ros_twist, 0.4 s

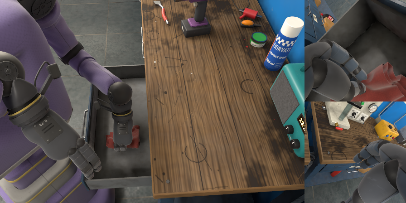R 406 80 1109, 0 0 -100, 100 0 0, 83, tips 17 -11 104, 26 92 107, 7 92 107. L 315 250 779, -10 11 -99, -70 69 14, 0, tips 16 -29 105, 26 -43 107, 7 -43 107. Camera 667 19 1585, -39 44 -81, 75 66 -1

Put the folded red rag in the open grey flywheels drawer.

right_twist: {linear: {x: 0.000, y: 0.000, z: 0.000}, angular: {x: 0.00, y: 0.00, z: 0.00}}
right_gripper: {position: 0.083}
right_thumb: {thumb_x: 0.000, thumb_y: 0.000, thumb_z: 0.000}
right_index: {index_x: 0.000, index_y: 0.000, index_z: 0.000}
right_middle: {middle_x: 0.000, middle_y: 0.000, middle_z: 0.000}
left_twist: {linear: {x: 0.060, y: -0.061, z: -0.028}, angular: {x: -0.39, y: -0.39, z: -0.02}}
left_gripper: {position: 0.000}
left_thumb: {thumb_x: 0.000, thumb_y: 0.000, thumb_z: 0.000}
left_index: {index_x: 0.000, index_y: 0.000, index_z: 0.000}
left_middle: {middle_x: 0.000, middle_y: 0.000, middle_z: 0.000}
